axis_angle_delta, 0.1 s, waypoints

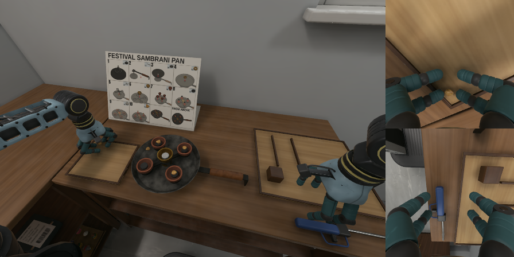R 333 -247 105, 0 0 -100, 100 4 0, 66, tips 19 -41 132, 19 41 131, -19 41 131, -19 -41 131. L 427 453 2, 0 0 -100, -84 55 -1, 19, tips 19 18 109, 19 -17 109, -19 -17 108, -19 18 109. Base. Head 12 45. Camera 131 17 493, 69 15 -71, 21 -98 0

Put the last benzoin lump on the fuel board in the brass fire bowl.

right position: 0.0 0.0 0.0; rotation: 0.46 0.67 -0.59 0.5; gripper: 6.6; thumb: 0.0 0.0 0.0; index: 0.0 0.0 0.0; middle: 0.0 0.1 0.0; ring: 0.0 -0.1 0.0
left position: 0.0 0.0 -0.2; rotation: -0.09 0.30 0.95 0.9; gripper: 1.9; thumb: 0.0 0.0 0.1; index: 0.0 0.0 0.0; middle: 0.0 -0.4 0.3; ring: 0.0 0.0 0.0
base: 0.0 0.0 0.0
head: 0.4 0.0
